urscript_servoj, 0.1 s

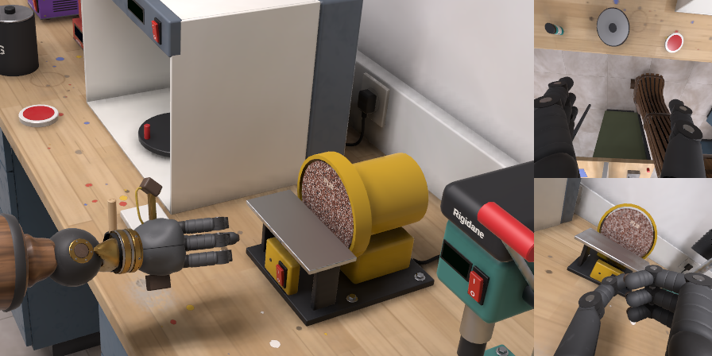R joints -11 52 90 5 2 102, 617 -541 131, 98 2 -18, 12 -82 56, 0, tips 0 0 145, 23 11 108, 0 11 108, -23 11 108. L joints -8 142 120 -45 59 -69, 435 370 368, 0 0 -100, 0 -100 0, 126, tips 0 76 145, 23 -74 147, 0 -74 147, -23 -74 147. Torso joints 830. Camera 140 -1450 879, 43 73 -53, 88 -47 6
servoj([-0.1999, 0.9117, 1.5631, 0.0869, 0.0410, 1.7832]) # right
rq_move(255) # right
set_thumb([0.000, 0.000, 0.145]) # right
set_index([0.023, 0.011, 0.108]) # right
set_middle([0.000, 0.011, 0.108]) # right
set_ring([-0.023, 0.011, 0.108]) # right
servoj([-0.1460, 2.4786, 2.0873, -0.7876, 1.0335, -1.2098]) # left
rq_move(0) # left
set_thumb([0.000, 0.076, 0.145]) # left
set_index([0.023, -0.074, 0.147]) # left
set_middle([0.000, -0.074, 0.147]) # left
set_ring([-0.023, -0.074, 0.147]) # left
set_torso([0.830])

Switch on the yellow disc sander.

servoj([-0.1408, 0.8406, 1.5544, 0.3284, -0.0907, 1.6126]) # right
set_middle([0.000, 0.011, 0.109]) # right
servoj([-0.1452, 2.4780, 2.0880, -0.7883, 1.0344, -1.2089]) # left
